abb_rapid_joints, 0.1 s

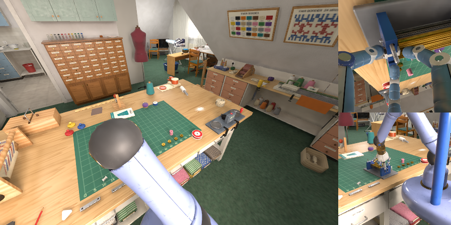R joints -41 26 -24 123 -38 29 83, 485 33 89, 29 -39 -87, 79 -41 45, 33, tips 0 -28 146, 20 12 146, -20 11 146. Torso joints 590. Camera 14 106 749, 68 -42 -60, -52 -85 0
MoveAbsJ [-41.5,26.4,-24.4,123.1,-37.7,29.4,83.4], vmax, fine, tool0;
g_MoveTo 33.0;
Set_thumb [0.0,-27.8,146.3];
Set_index [19.8,11.5,145.6];
Set_middle [-19.8,11.3,146.3];
Set_torso [589.8];

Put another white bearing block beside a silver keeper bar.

MoveAbsJ [-36.5,26.6,-20.1,119.8,-32.7,33.7,75.3], vmax, fine, tool0;
g_MoveTo 33.8;
Set_thumb [0.0,-24.7,146.3];
Set_index [21.8,12.6,146.6];
Set_middle [-21.8,12.3,146.3];
